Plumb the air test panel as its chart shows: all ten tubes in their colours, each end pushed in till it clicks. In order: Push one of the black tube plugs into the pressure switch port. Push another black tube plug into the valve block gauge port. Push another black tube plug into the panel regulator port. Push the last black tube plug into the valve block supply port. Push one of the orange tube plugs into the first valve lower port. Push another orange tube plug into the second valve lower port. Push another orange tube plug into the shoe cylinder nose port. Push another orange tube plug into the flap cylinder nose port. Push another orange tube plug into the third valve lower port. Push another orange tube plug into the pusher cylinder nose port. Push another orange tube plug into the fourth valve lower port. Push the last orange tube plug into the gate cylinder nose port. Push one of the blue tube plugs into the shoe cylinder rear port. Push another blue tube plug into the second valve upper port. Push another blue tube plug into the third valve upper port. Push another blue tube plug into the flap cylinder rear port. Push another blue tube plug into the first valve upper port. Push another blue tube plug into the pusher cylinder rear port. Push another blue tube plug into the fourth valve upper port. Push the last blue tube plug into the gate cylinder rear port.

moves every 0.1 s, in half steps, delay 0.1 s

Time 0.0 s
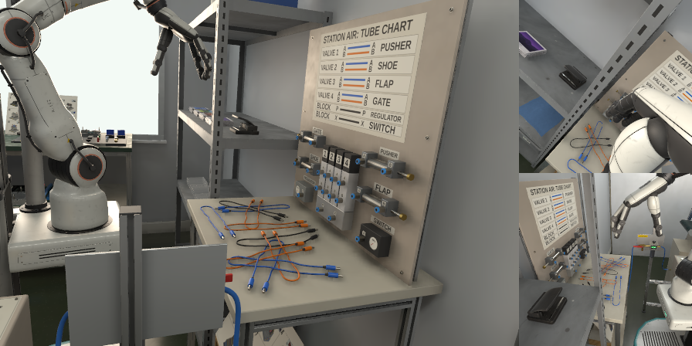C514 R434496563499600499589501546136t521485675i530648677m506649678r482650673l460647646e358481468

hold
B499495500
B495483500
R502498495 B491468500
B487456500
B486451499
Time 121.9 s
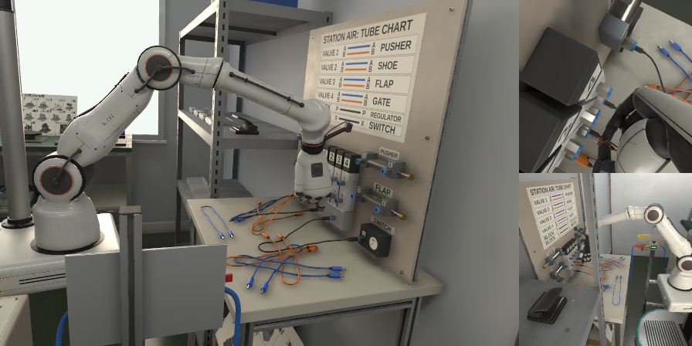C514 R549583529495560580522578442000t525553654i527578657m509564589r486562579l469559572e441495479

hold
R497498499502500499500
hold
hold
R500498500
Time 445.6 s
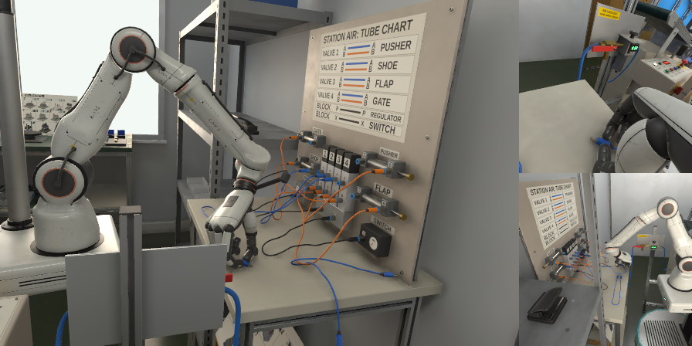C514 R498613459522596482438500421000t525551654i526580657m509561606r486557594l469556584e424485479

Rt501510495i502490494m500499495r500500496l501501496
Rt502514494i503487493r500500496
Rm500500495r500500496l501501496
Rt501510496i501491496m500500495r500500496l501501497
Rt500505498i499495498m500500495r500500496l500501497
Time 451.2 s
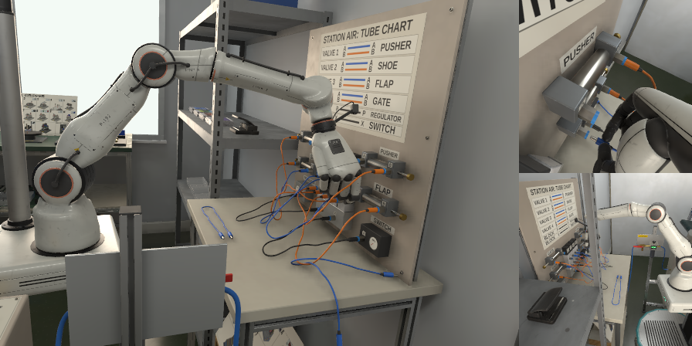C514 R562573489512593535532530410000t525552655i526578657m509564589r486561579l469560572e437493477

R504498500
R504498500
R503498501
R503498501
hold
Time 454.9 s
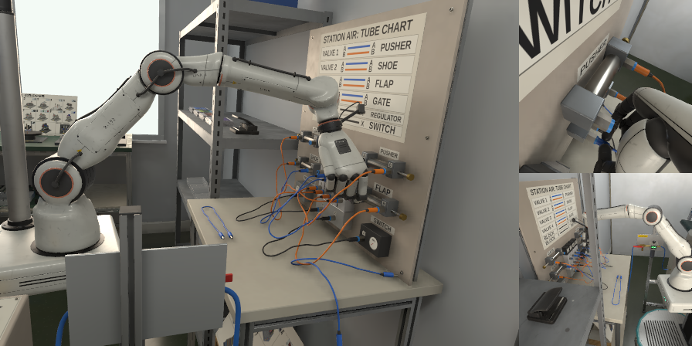C514 R567573490512593535532530410000t524551655i528580657m509564589r486561579l469560572e442497478

R485486495499500498500t500492499i498510499m500499508
R473472495497502499500t501495500i498507499m500497510r500497508l501497507
R461460500497506497500i498503500m499499510r500498505l502496506
R452448514493512494500i499500500m499500507r500498509l501498507
R441444531493518492500m500501505r500499507l501500505
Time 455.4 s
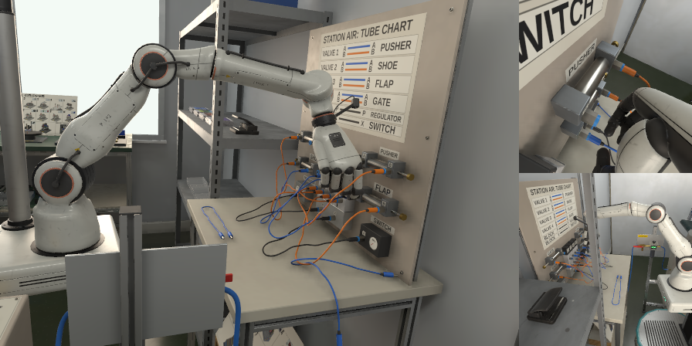C514 R562568490514593534531528409010t524544655i525590657m509561600r486558586l469556578e436492478

R431460548490528491500r500498504l500501504
R420484554488538492500m500500502r500500502l500500503
R416522543488540496500r500500501
R419554522490538502500
R422572508493534505500
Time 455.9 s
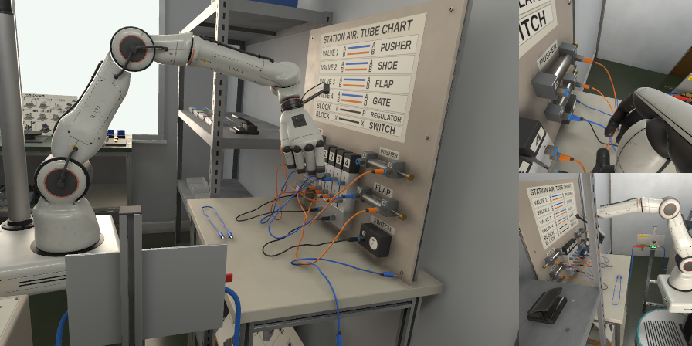C514 R541563500531594517502517401010t524544655i525590657m509561605r486557593l469556585e420484484

R423576501494532507500t500497500i500502500
R424574497492530507500t499495500i499504500
R421574496491530505500t500496500
R416568504491532499500
R409562513490534497500
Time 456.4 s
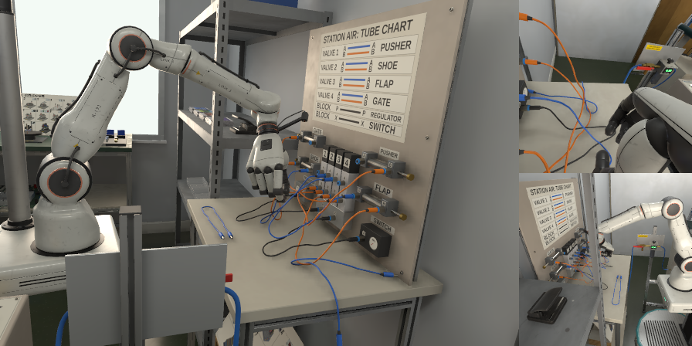C514 R522581499531595502475510404016t524540655i524593657m509562605r486557593l469556585e419484486

R403552520490536495500
R405548519492536495500
R405550515490536497500
R411554508489532500500
R432554502491524499500
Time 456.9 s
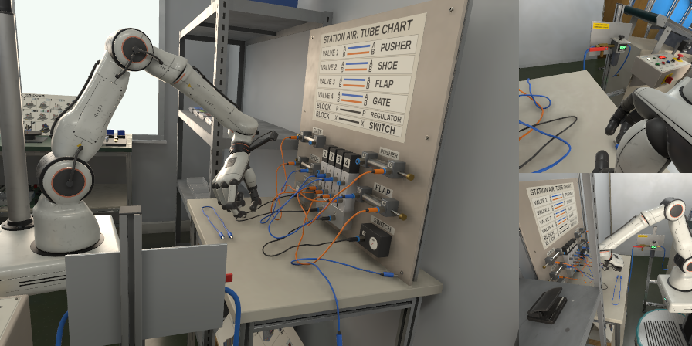C514 R497596502535592482445504416016t524540655i524594657m509562605r486557593l469556585e417485492

R455550500494516500500
R476540498
R489528498501504502500
R495514498501502502500
hold
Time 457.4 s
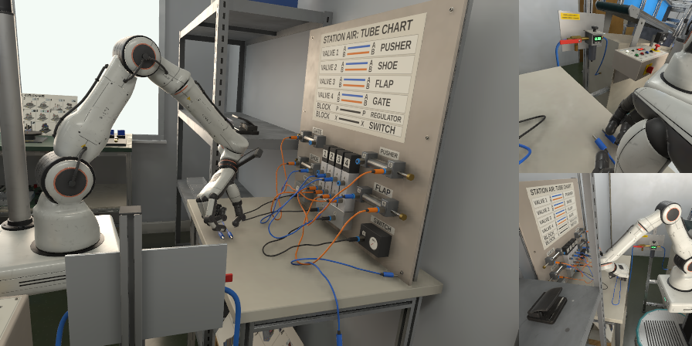C514 R486608502533590471434500424016t524540655i524594657m509562605r486557593l469556585e420488498

hold
hold
R500500496t500503500i500499500
R502504493t501506498i501496498m500500499r500500499l501500499
R503506490t500504500i500497500m500501500r500500501l501500500
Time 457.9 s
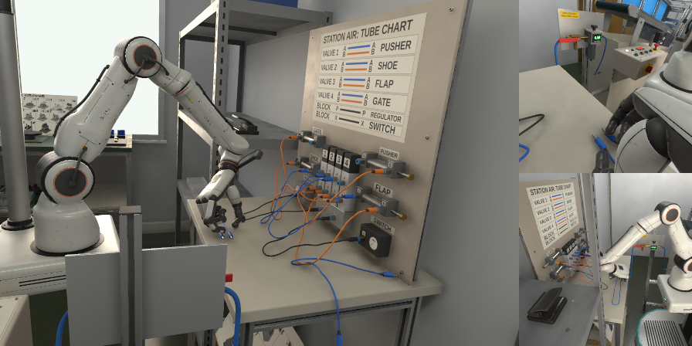C514 R486609502533590472435500424015t524541655i524593657m509562605r486557593l469556585e420488498

R503506490503500501500t500501499i500498499r499500500
R503504492t500506498i501493498m500500497r500501497l500500497
R500506496t501513495i502488495m500500495r500500496l501500496
R502506499t501512496i502489496r500500496l501501496
R504502500t499494503i499505503m500500503r500500503l500500503
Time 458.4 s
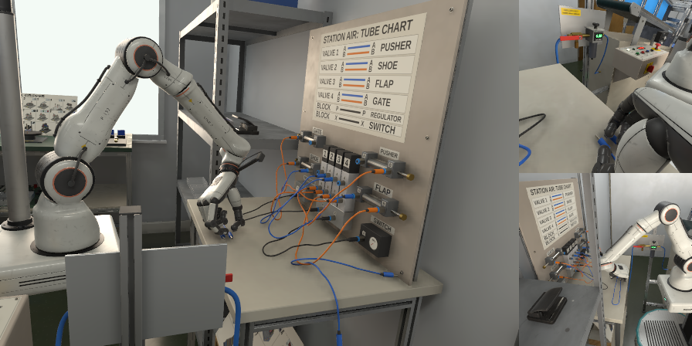C514 R487610501532591473435500424001t525551652i526584653m509562602r486557591l470556582e421488497

R509498501t499489505m500499505r500500503l500500503
R509500501t499489504m500500503r500500503
R509502501t500496501i499504502m500500502r500500501l500500501
R509504501t500499500
R509506501
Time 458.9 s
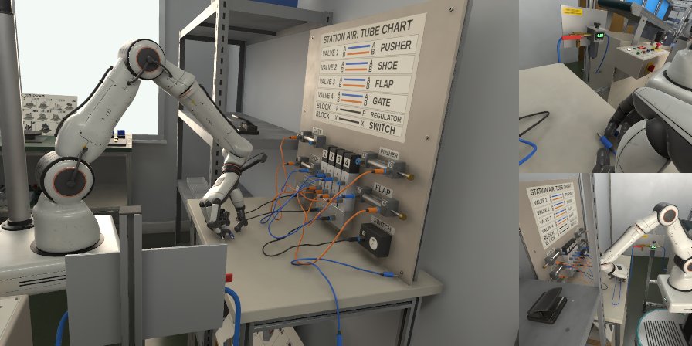C514 R489611501532591473435500424009t524544655i525588656m509561605r486557593l470556584e423489498

R495500498
hold
hold
Ri499501501
hold
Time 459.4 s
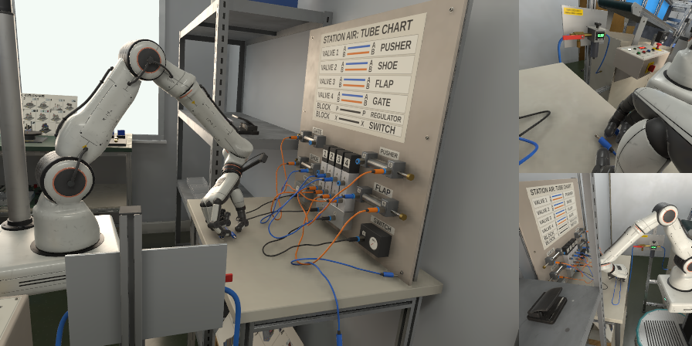C514 R489611501532591473435500424010t524544655i525589657m509561606r486557593l469556585e423489498

hold
R499504498
R502504499
R504502500
R507500502
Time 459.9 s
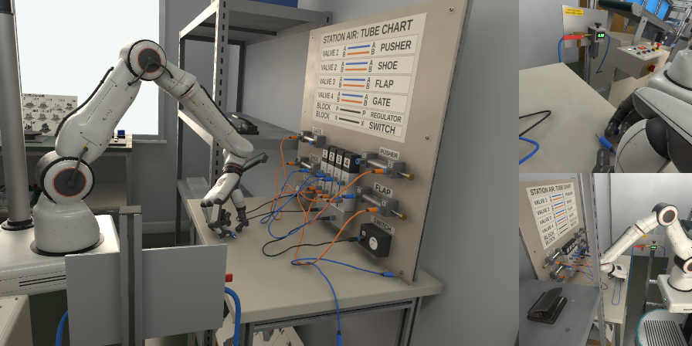C514 R489611501532591473435500424010t524544655i525589657m509561606r486557593l469556585e423490498

R507500502
R507500502
R509498501i500499499
R509496501
R506500500
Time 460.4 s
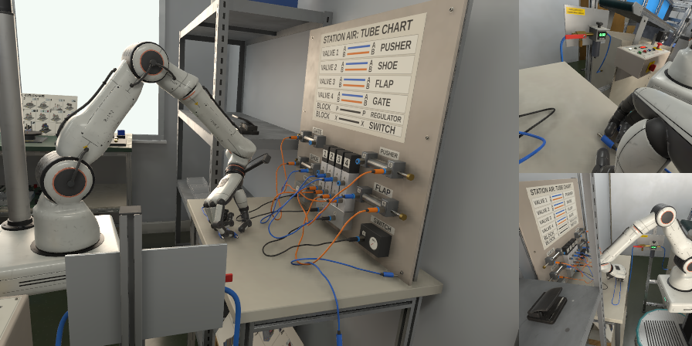C514 R492611502532591473435500424010t524544655i525590657m509561606r486557593l469556585e425491499

R502504499499500498500
R500508500
R498508501
R497508499
R499512498
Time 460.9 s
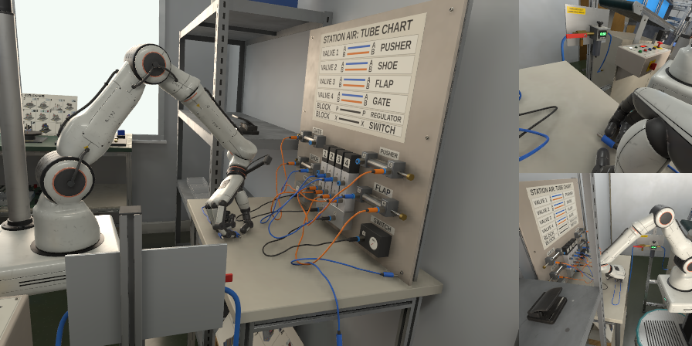C514 R493612503533590472435500424010t525544654i525589656m509561606r486557593l469556585e426492500

R499498498
Rt499500501
hold
hold
hold
hold
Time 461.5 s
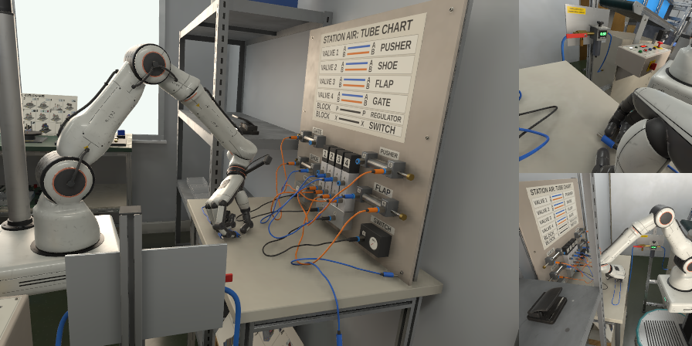C514 R493612503532590472435500424010t524544655i525589656m509561606r486557593l469556585e426492500

Rt500504500i501496500
Rt500505500
Ri501495500
R499500498t500503500i500495500
Ri500495500
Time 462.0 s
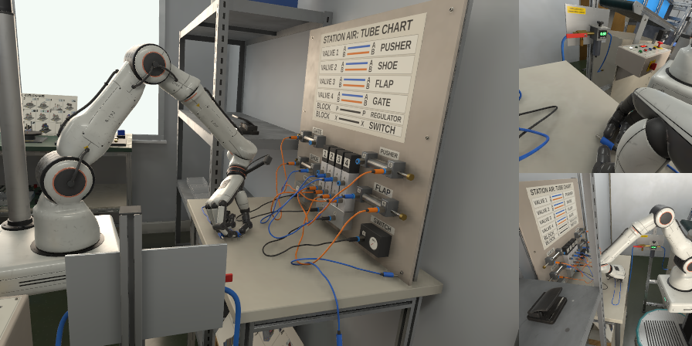C514 R493612503532590472435500424002t525549654i526583656m509561606r486557593l469556585e426492500

R497502499t499502500i500495500
Rt499503500i500495500
Rt499500500i500499500
R499500498t500506497i501494496m500501497r500500498l501500498
Rt501511494i502489493m500499495r500500496l501501496
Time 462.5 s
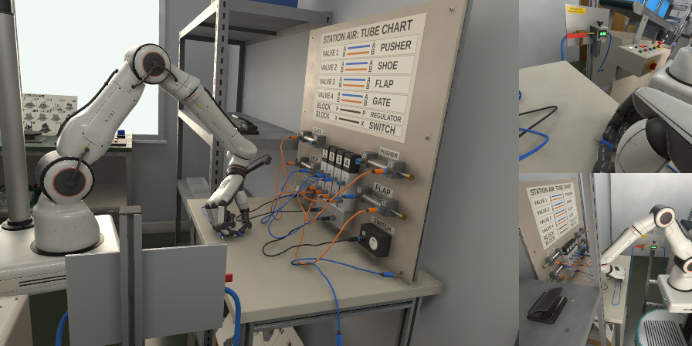C514 R493612503532591472435500424000t524551654i526579656m509562605r486557593l470556584e426492500

Rt502513494i503488493m500499495r500500496
R499500498t501507497i501493497m500500495r500500496l501501496
Rt501503499i500497499m500500495r500500496l501501497
Rm500500496r500501496l500501497
Rt501505498i501495498m500500496r500501496l500501497
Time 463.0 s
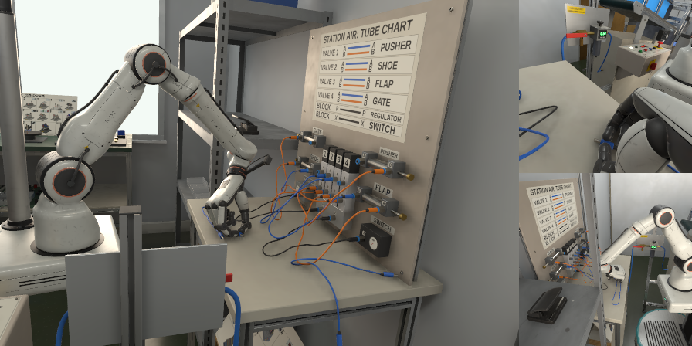C514 R493613503532590472435500424000t525552653i526578656m509561596r486557586l470558578e426492500

Rt501503499i501497499m500500498r500500498l500500499
R499498498t500501500i500499500m500500502r500499502l501499501
Rt500499500i500501500
R499498498t500498500i500502500l501500502
R499496498t500498500i500502500l500500501
Rt500497500i499503500
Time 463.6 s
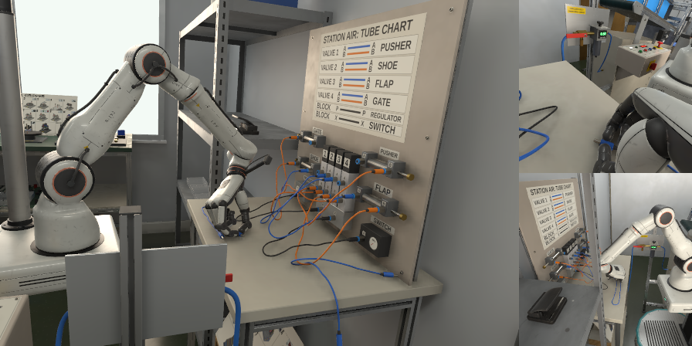C514 R493612503532590472435500424000t524551654i526580656m509561597r487557587l470557578e426492500

R497496499t500496500i499505500m500500503r500500502l500499502
R496496500i499505500r500500503l501499503
Rt500498501m499501505l501499504
R497498499m499500503r499500503l500500503
Rm500500503r499500503l500500503
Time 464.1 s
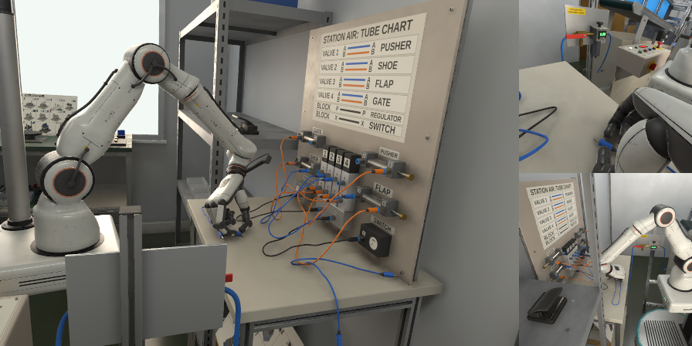C514 R492612503532590472435500424006t524546654i525586656m509561602r487557590l470556582e425491500

Rm500500503
Rm500501503r500500502
R497500499
R497502499
R499506498
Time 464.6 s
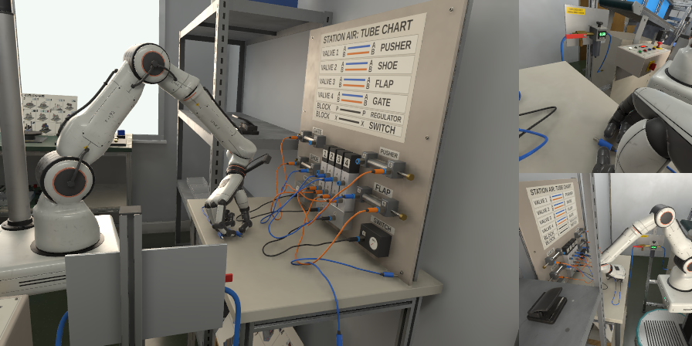C514 R492612503532590472435500424007t524546655i525587656m509562605r486557593l470556585e425491500

R499506498
R499506498i500500501
R499508498
R499498498
Ri499501501
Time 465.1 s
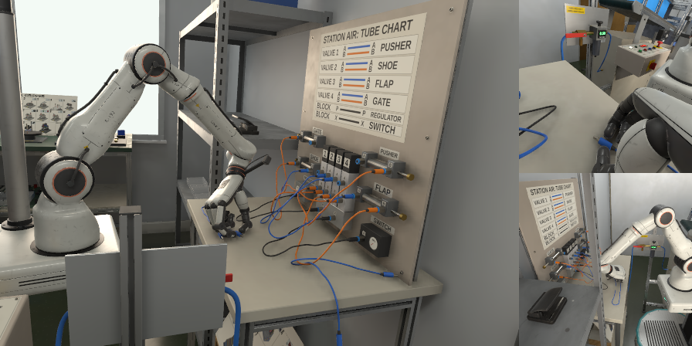C514 R492612503532591472435500424006t525546654i525586656m509562605r486557593l470556585e425492500

hold
hold
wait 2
Rt500505500i501496500
hold
R499502498i501495500
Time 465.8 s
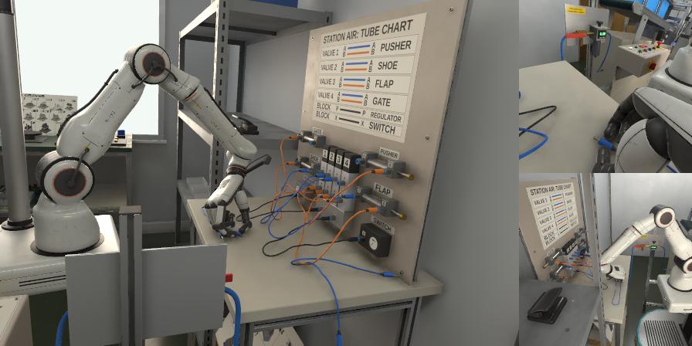C514 R492612503532590472435500424003t525549654i526585656m509562605r486557593l470556585e425492500

Rt500503500i500495500
hold
Rt500499500i500499500
Rt500505497i501494497m500500497r500501497l500500498
Rt501511494i502489493m500499495r500500496l501500496
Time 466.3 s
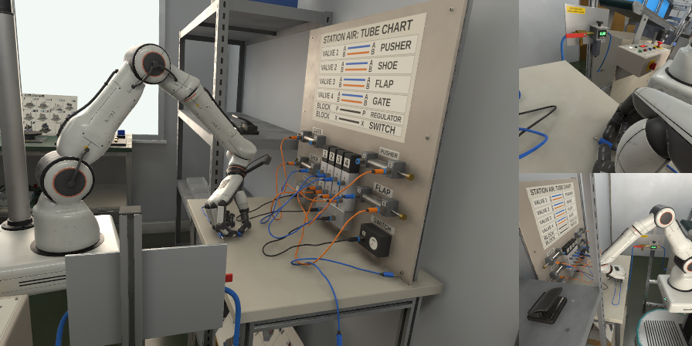C514 R492612503532590472435500424000t525551654i526581656m509562605r486557593l470556585e425492500

Rt501513494i502487493r500500496
R497498499t501508496i501492496m500500495r500500496l501501496
Rt501505498i501495498m500500495r500500496l501501496
Rt501505499m500500496r500501496
Ri501495498m500500496r500501496l500501497
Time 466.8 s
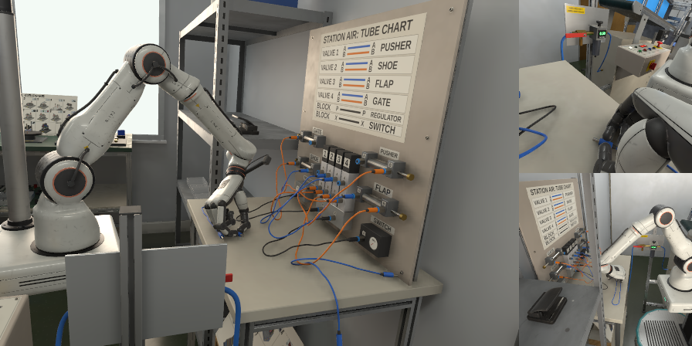C514 R492613503532590472435500424000t524553653i526579656m509561596r486557586l470557578e425492500

R499494498m500500496r500501496l500501497
R501486497t501506498i501494498m500500496r499501496l500501497
R504474500500496500500m500501497r499501497l500501497
R510462505497492499500
R521456511496486500500t501507497i501494497m500502498r500502499
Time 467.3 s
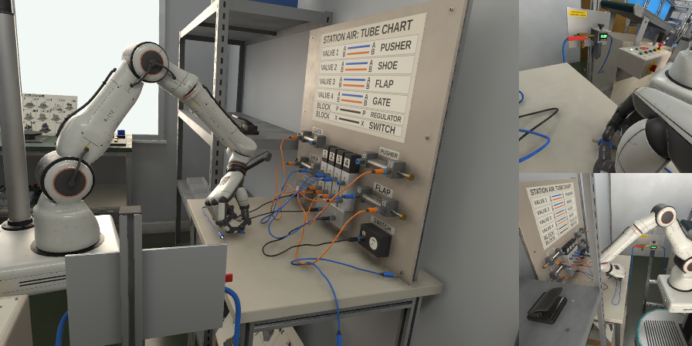C514 R494607504533590473437500422000t525553654i526578656m509562591r486558580l469559573e423490499

R536458521494476500500t501509496i501492496
R551456532489464500500t501510495i501491495r500502499
R566450543485454501500t502512495i502489495r499502499
R569444546483452500500t502513494i502488494
R569434546483452500500t502515493i503486492
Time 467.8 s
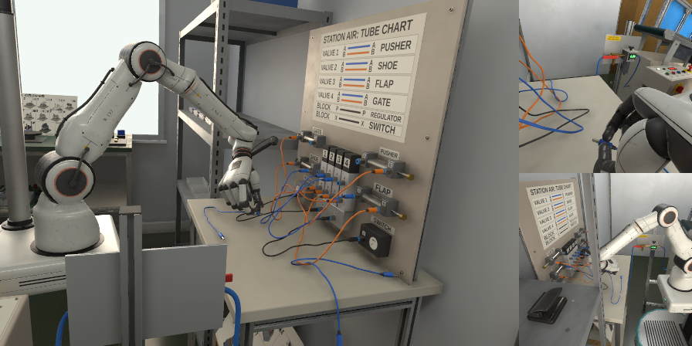C514 R509594514540589477467490406000t524553654i526578657m509564589r485561579l469559573e422491502

R567430545483454500500
R569434546482456498500
R570436548480454499500t502515492
R567432547478456500500
R562432545478460500500
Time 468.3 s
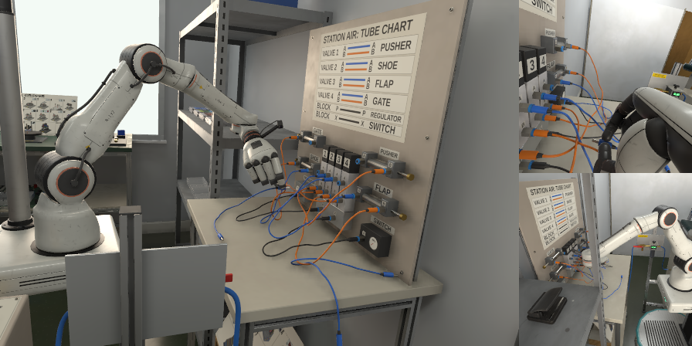C514 R527578526546587480506475403000t524553654i527578657m509564589r485561579l469559573e422491504

R555444539480466499500
R550464530484474498500
R543484522490482497500
R535500514495490498500
R524508508
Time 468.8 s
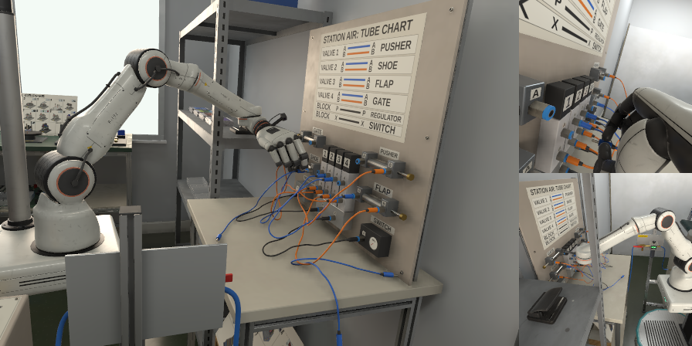C514 R542568535550584479529461412000t524553654i527578657m509564589r485561579l469559573e425495507

R512508504t502514493l500501499
R503502501501498497500t502512494i502488493m500500499
R499498498t502508496i501492495m500501499r500501499
Rt501507497i500493496
hold
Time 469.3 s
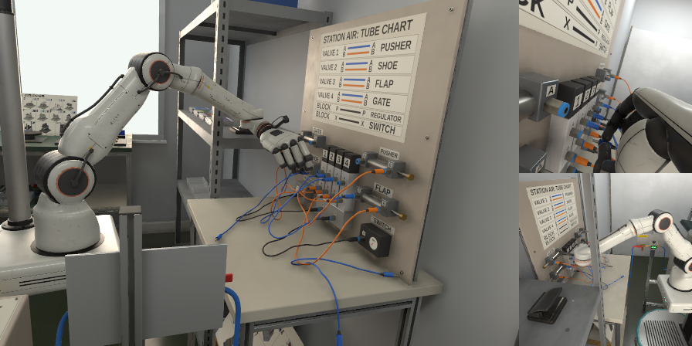C514 R543569536551584480529461413000t525553655i526578657m509564588r486562579l468560572e426496508

Rt501507497
hold
Rt501508496
R504498499499498503500i502492496
R509498501498496505500
R513498501498496507500t502509496
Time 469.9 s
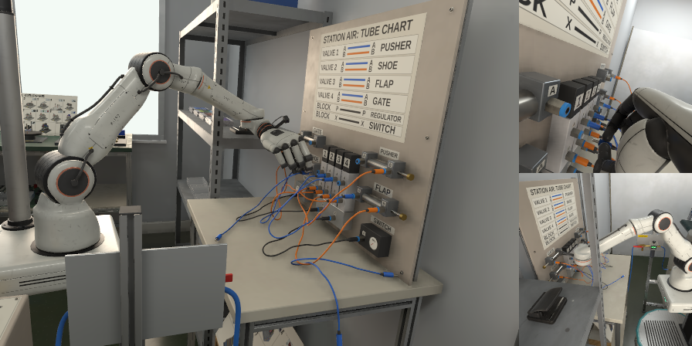C514 R544569536550584480531461414000t525553655i527578657m509565588r486562579l468560572e426496508

R513498501498496507500
R513498501498496505500
R511498500500496504500
R506496500
R501496497501498502500
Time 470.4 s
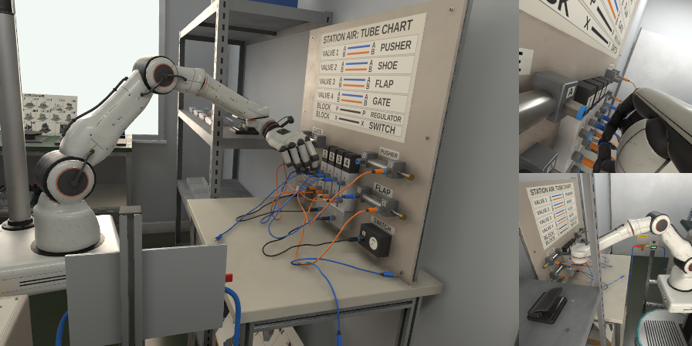C514 R548569537546587480536461415000t525553655i527578657m509565588r486562579l468560572e428498509

hold
hold
R502498499
R504498499
R504498499
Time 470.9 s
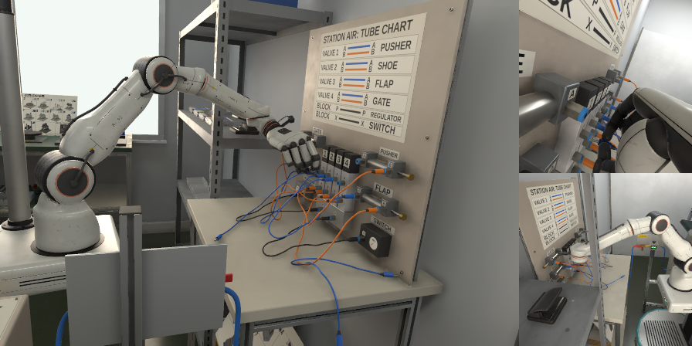C514 R548569537545587480537462415000t525553655i527578657m509565588r486562579l468560572e429498509

R504496500
R504498500
R504500499
Ri501491495
R502498499i501492496
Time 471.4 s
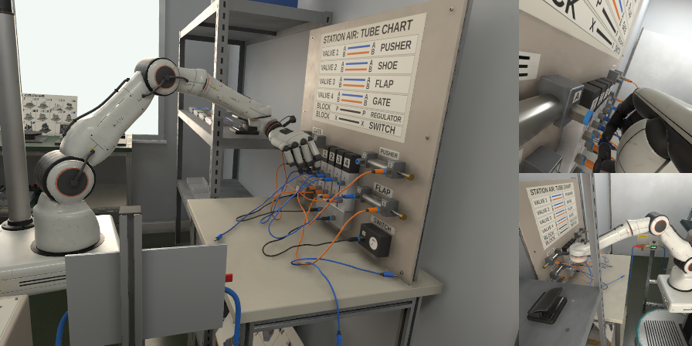C514 R549569538545587480537462415000t525553655i527578657m509565588r486562579l468560572e430499509

hold
Ri502491495
R499498498t502511495i502489494m500499501
Rt502514493i502486492l501499501
Rt502516492i502485491
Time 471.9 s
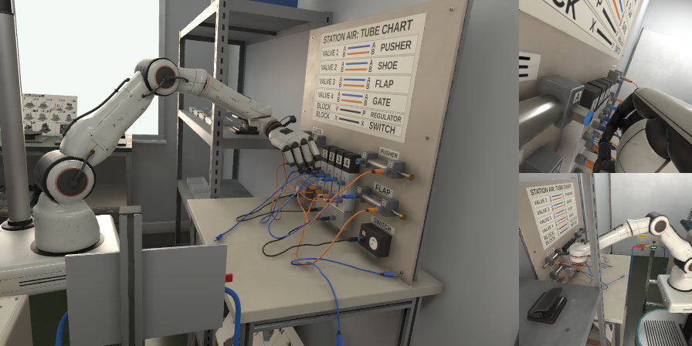C514 R550569538545587480537462415000t525553655i526578657m509564589r486562579l468560572e430499509

R500498500t503515492i503486492l501500500
R502498499t502511495i502490495m500501498l500501499
R503500501t502509495i502491495m500501499
R504500500t502511495i502489494
R505498502t502513494i502487493l501499501
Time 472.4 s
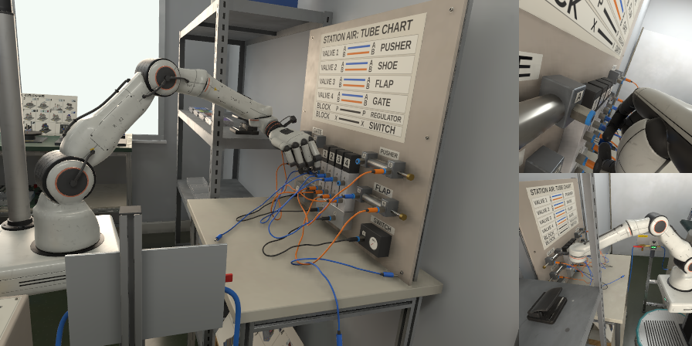C514 R550569538545587480537462415000t525553654i526578657m509565588r486562579l468560571e430500510

R508498505t503515493i503486492
R511500506t503517491i503484490
R511500506t504518490i504482489
R515500507
R517500506
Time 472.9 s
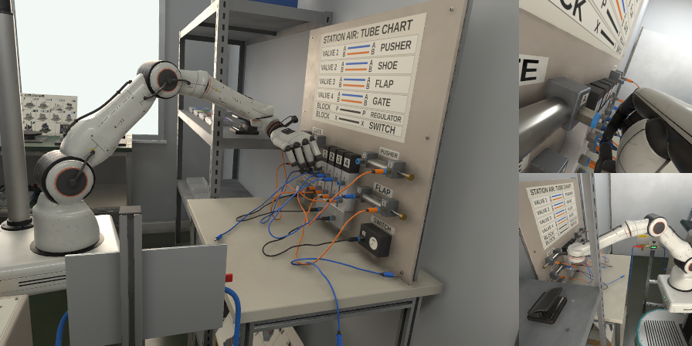C514 R551569539545587480536462415000t523554654i526578656m509565588r486562579l468559572e431501511

R517502506t504518491
hold
hold
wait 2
R505500502
R502500499
